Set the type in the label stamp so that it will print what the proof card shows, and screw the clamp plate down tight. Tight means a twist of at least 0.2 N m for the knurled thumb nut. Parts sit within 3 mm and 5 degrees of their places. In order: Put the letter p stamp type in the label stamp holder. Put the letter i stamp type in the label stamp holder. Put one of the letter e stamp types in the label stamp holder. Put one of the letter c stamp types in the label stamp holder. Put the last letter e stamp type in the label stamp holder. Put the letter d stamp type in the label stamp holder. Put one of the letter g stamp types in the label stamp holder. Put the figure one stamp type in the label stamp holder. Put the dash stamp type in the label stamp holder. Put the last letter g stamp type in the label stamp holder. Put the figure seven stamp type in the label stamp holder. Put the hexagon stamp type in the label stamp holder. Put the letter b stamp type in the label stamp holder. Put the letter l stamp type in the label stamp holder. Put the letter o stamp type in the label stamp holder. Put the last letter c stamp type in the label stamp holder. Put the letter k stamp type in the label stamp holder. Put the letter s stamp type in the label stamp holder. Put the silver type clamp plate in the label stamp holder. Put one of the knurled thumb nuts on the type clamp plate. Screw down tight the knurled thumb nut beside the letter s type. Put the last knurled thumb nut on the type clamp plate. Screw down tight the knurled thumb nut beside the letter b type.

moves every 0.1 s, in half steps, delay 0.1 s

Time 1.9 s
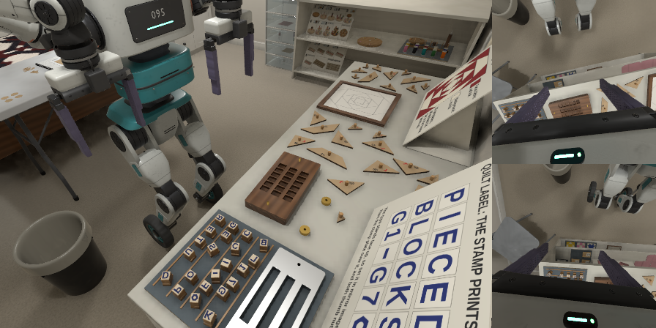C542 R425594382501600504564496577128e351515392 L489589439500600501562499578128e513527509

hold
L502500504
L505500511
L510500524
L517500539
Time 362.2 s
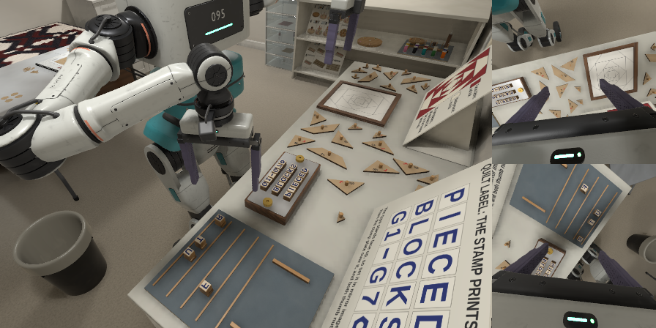C542 R483612360496600499402496520128e416561336 L572589482500600501563499578128e565544551

R440466478
R444468478
R450472477
R459476481500500500500
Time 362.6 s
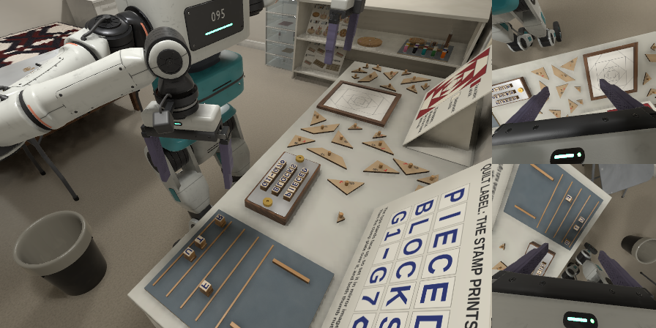C542 R470604355496600499402496520128e401555339 L572589482500600501563499578128e565544551

R468482487
R477488491
R485494494
hold
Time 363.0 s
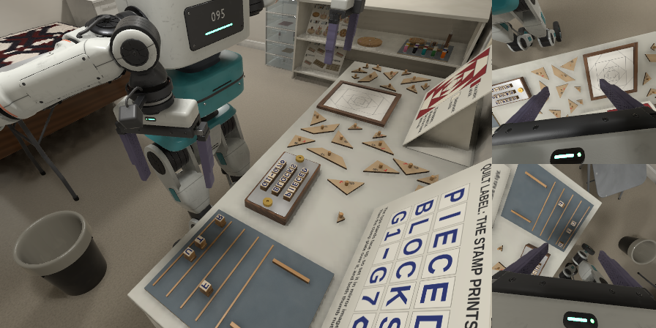C542 R462600352496600499402496520128e392552342 L572589482500600501563499578128e565544551

R498500499
hold
hold
hold
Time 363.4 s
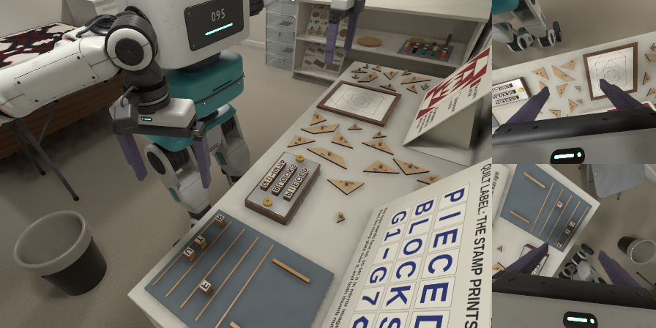C542 R461600352496600499402496520128e391552343 L572589482500600501563499578128e565544551

hold
hold
hold
hold
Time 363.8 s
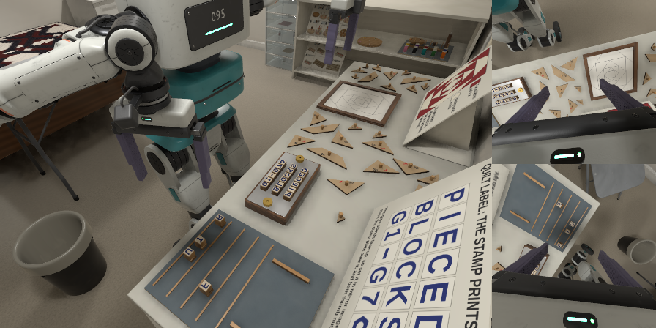C542 R461600351496600499402496520128e391552343 L572589482500600501563499578128e565544551

hold
hold
hold
hold
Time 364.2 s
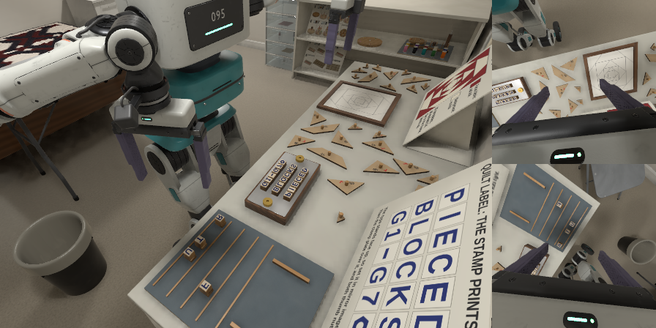C542 R461600351496600499402496520128e391552343 L572589482500600501563499578128e565544551

done
